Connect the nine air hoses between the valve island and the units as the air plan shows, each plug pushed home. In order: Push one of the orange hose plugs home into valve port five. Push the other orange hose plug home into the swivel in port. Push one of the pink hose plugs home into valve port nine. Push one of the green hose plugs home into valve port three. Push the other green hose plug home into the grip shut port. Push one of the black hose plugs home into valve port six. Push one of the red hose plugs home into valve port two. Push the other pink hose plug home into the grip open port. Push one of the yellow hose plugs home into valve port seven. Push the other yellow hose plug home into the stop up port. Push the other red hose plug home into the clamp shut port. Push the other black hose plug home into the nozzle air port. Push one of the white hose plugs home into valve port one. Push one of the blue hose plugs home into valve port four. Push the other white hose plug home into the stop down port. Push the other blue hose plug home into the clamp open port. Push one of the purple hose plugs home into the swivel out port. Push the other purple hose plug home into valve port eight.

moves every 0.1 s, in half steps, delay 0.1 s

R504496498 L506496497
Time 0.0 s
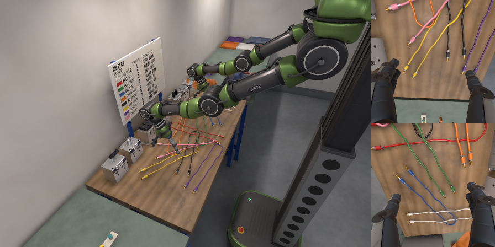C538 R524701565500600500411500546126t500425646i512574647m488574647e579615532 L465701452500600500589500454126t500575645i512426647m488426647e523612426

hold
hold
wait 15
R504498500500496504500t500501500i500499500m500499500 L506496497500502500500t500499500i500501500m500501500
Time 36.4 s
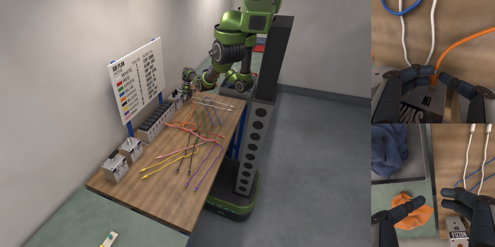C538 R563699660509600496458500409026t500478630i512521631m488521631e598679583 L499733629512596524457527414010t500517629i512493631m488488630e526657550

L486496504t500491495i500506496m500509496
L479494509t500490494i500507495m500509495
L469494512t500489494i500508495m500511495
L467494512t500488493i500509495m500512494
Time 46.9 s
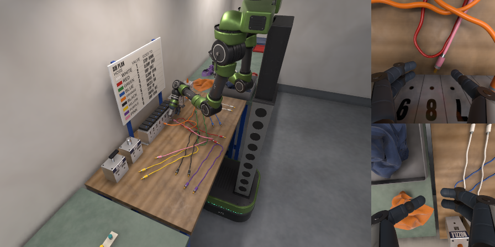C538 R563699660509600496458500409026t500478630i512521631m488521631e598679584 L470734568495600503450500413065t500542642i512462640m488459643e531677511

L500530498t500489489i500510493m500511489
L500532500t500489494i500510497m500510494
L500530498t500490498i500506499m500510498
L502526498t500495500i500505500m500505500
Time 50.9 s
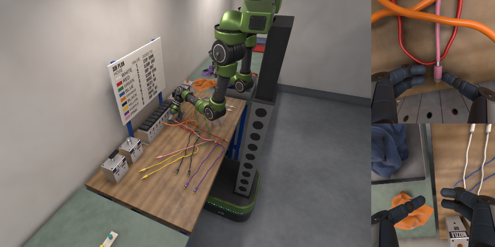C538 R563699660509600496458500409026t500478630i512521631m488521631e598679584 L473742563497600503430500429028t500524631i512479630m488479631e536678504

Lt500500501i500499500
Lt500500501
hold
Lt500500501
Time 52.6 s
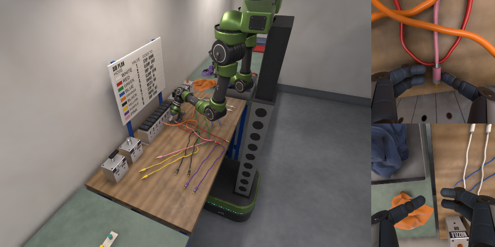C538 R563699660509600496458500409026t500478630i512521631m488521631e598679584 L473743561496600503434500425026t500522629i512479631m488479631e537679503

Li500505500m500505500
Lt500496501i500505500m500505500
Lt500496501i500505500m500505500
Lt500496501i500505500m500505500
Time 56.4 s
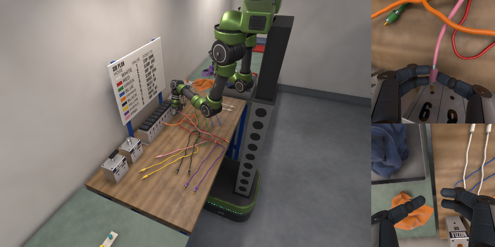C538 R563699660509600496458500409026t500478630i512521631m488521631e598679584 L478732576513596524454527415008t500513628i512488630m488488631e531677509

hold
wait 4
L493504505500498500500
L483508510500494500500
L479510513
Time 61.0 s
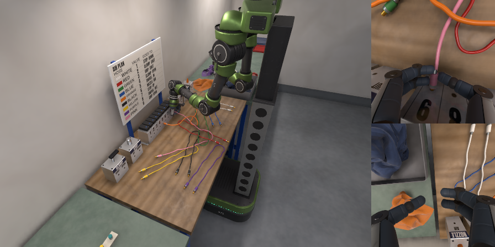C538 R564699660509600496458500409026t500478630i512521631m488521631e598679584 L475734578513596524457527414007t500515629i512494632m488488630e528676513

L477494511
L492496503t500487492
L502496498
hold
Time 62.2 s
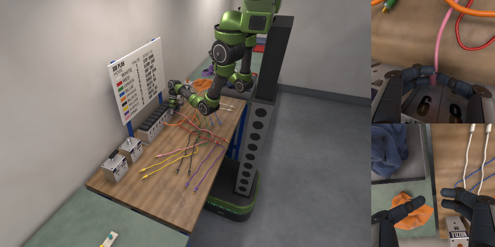C538 R563699660509600496458500409026t500478630i512521631m488521631e598679584 L474734579513596524457527414005t500513628i512495631m488488630e528676513

Lt500509501i500489499m500491500
Lt500509502i500487500m500490501
L502500498m500494500
Lt500502500i500495500m500498500
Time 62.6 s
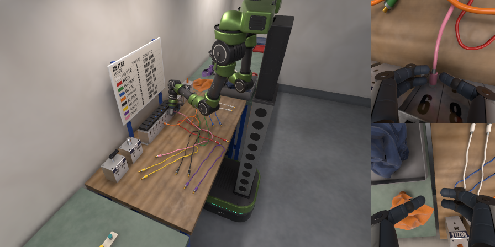C538 R563699660509600496458500409026t500478630i512521631m488521631e598679583 L473733579512596525457528414021t500521629i512484630m488481630e528676513

hold
L501492496t500499500
L501478492
L509460489499508504500
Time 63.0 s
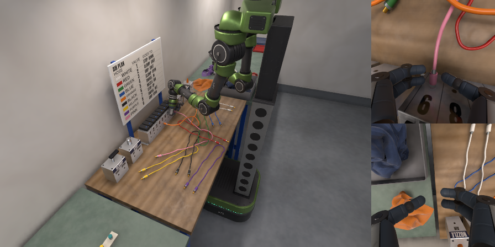C538 R563699660509600496458500409026t500478630i512521631m488521631e598679583 L474733579512596524457527414027t500522629i512479630m488479630e528676513

L523442489495520507500
L554440495489540511500
L589452505486560514500
L621470515482576516500
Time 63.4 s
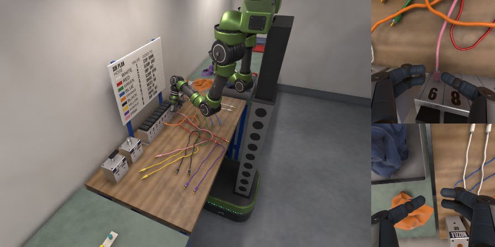C538 R563699660509600496458500409026t500478630i512521631m488521631e598679583 L478725578511597520445523420026t500522630i512479630m488479630e530676511

L642484521482588518500
L648494524482592520500
L646500524487592522500
L626516523489580522500
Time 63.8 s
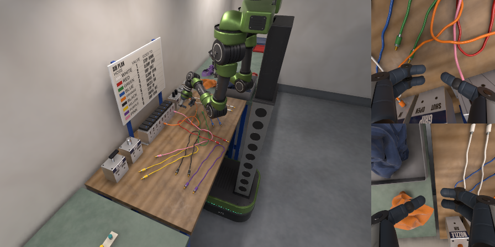C538 R563699660509600496458500409026t500478630i512521631m488521631e598679583 L499722581507600505412508453026t500522630i512479630m488479630e539678507

L594536515492564517500
L559548507496544513500
L531550502
L512538501
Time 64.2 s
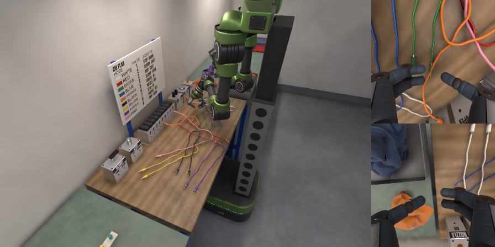C538 R563699660509600496458500409026t500478630i512521631m488521631e597679584 L514727584497600499401497485026t500522630i512479630m488479630e544679502

hold
hold
hold
hold
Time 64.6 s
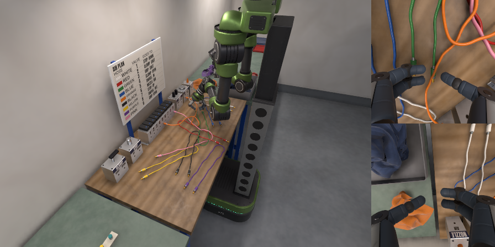C538 R563699660509600496458500409026t500478630i512521631m488521631e597679584 L515731584497600500401497488026t500522630i512479630m488479630e544679501

hold
L502504482501498496500t500495500i500505500m500505500
L502512466501494490500
L504526453502490486500t500495500m500505500
L504536453504490483500t500495500i500505500m500505500
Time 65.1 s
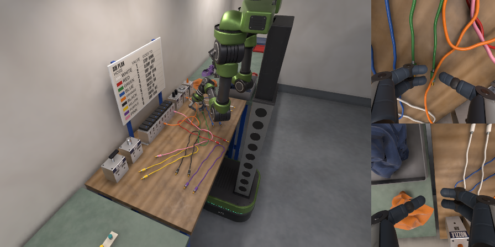C538 R563699660509600496458500409026t500478630i512521631m488521631e598679584 L515732581500600500401500486019t500518630i512483630m488483630e544679499

L504544463503492488500t500499500i500500501m500501500
L501544478t500496498i500503499m500503499
L503538490t500498500i500503500m500502500
L502530498t500496498i500503499m500502499
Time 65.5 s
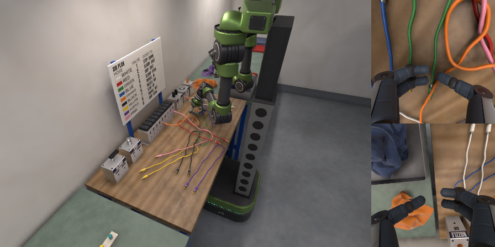C538 R563699660509600496458500409026t500478630i512521631m488521631e598679584 L515739576506600501402507482012t500514629i512485630m488486630e545680494

L502520500t500494497i500505498m500505498
Lt500499500i500501500m500501500
Lt500502502i500500501m500500501
Lt500504503m500499502
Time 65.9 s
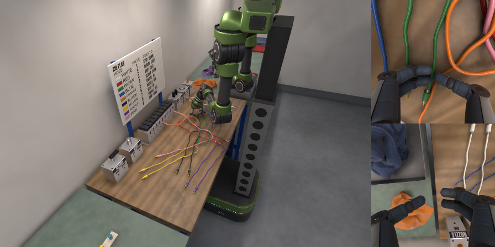C538 R563699660509600496458500409026t500478630i512521631m488521631e598679584 L515742576506600501402507482005t500510627i512489629m488489629e545680494

Lt500505504i500499501m500499502
hold
Lt500505503m500499501
Lt500506503
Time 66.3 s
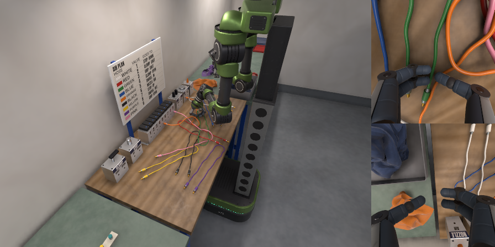C538 R563699660509600496458500409026t500478630i512521631m488521631e598679584 L516742576506600501402506482007t500511628i512488631m488488631e545680494

hold
Lt500506504
hold
Lt500506504m500499501
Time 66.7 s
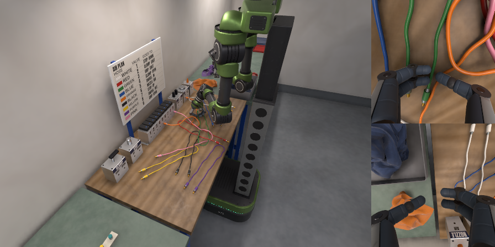C538 R563699660509600496458500409026t500478630i512521631m488521631e598679584 L516742576506600502402506482008t500513629i512488631m488488631e545680494

hold
hold
hold
L498504496t500506504m500499500
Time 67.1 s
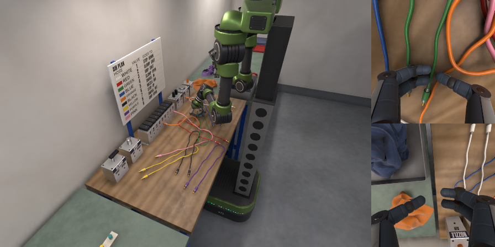C538 R563699660509600496458500409026t500478630i512521631m488521631e598679584 L516742576506600502402506482008t500513629i512488631m488487631e545680494

Lt500507504i500499500
L496504497500500496500t500517503i500491500m500489500
L494504497501500494500t500524502i500486500m500483499
L490502503501500490500t500525501m500486499
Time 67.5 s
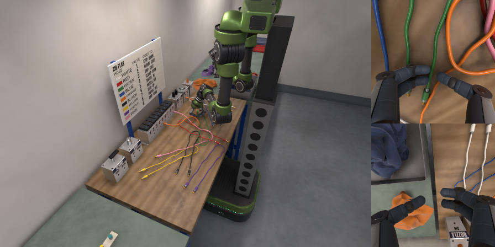C538 R563699660509600496458500409026t500478630i512521631m488521631e598679584 L516742576507600502402507482017t500517630i512484631m488483631e545680494

L487502510503500488500t500521501m500494500
L485502522t500515501
L486502534501500492500t500510501m500501500
L487504544t500505502m500501500
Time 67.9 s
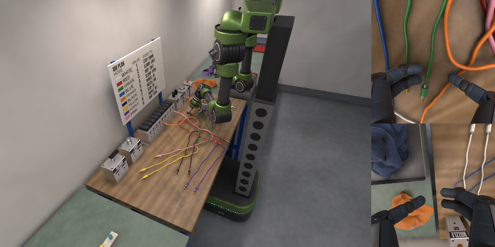C538 R563699660509600496458500409026t500478630i512521631m488521631e598679584 L514741578511599503402512482045t500536629i512474631m488473631e544680495

L488504552t500502502
L490504552t500500502
L492506551t500498502
L495504541t500496502
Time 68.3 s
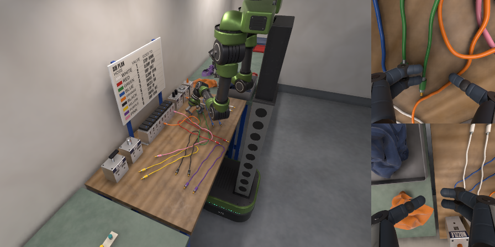C538 R563699660509600496458500409026t500478630i512521631m488521631e597679584 L512741585512599502403512481045t500536629i512474631m488474631e542679503

Lt500495502
L500506514t500495502
Lt500496501
Lt500496501
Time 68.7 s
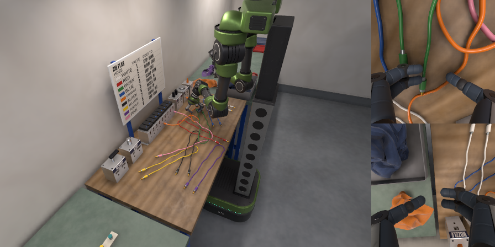C538 R563699660509600496458500409026t500478630i512521631m488521631e597679584 L511741589512599502403512481040t500531630i512474631m488474631e541678507

Lt500496501
hold
Lt500496500
L506504501t500498500i500505500m500505500
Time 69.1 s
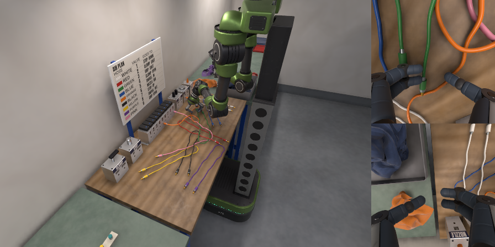C538 R563699660509600496458500409026t500478630i512521631m488521631e597679584 L511741589512599503403512481038t500528630i512474631m488474631e541678508

L506500501t500499499
L508494501i500505500m500505500
L512496503500506498500t500498500i500501500m500501500
L519496504500510498500t500494498i500503499m500503499
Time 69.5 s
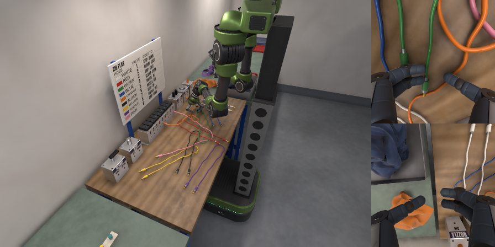C538 R563699660509600496458500409026t500478630i512521631m488521631e598679584 L512741590513599502403513482031t500527629i512479631m488478631e541678508

L524502511502510498500t500488495i500506497m500506497
L522504517t500484492i500511495m500511495
L515506526500502504500i500510496m500510496
L506506532498500514500t500493497i500507498m500507498
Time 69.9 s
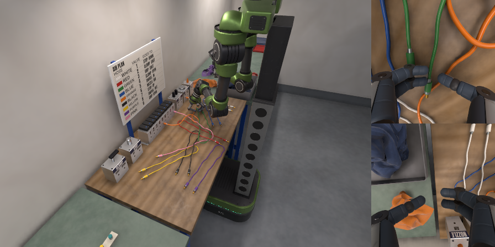C538 R563699660509600496458500409026t500478630i512521631m488521631e598679584 L515741592514599502402514486011t500514624i512486627m488486627e542678508

L500506534497500523500t500508507i500494504m500493505
L496506531497500527500m500489506
L496506521498500520500t500509506m500489505
L497510510t500508504m500496501
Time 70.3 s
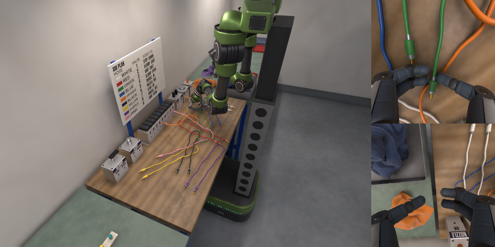C538 R563699660509600496458500409026t500478630i512521631m488521631e598679584 L515742597503600500401503486015t500515627i512483630m488482631e542677513

L498512502t500508504m500500499
Lt500508505i500499500m500502499
Lt500509505
Lt500510506
